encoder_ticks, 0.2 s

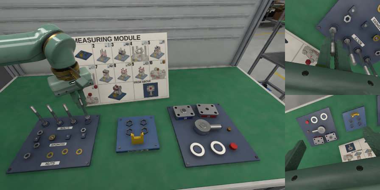R joints 161 26 -94 88 -92 146 -167, 330 -111 451, 0 0 -100, 0 100 0, 110. L joints 115 44 -103 102 -113 104 -121, 509 216 106, 0 0 -100, -58 82 0, 9. Torso joints 265. Base. Camera 181 0 439, 75 0 -67, 0 -100 0
3885,2340,974,3046,997,3709,146,110,3362,2551,881,3207,766,3226,670,9,265,0,0,2048

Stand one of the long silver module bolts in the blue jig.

3884,2341,974,3046,997,3709,145,110,3372,2508,895,3196,776,3243,694,0,265,0,0,2048
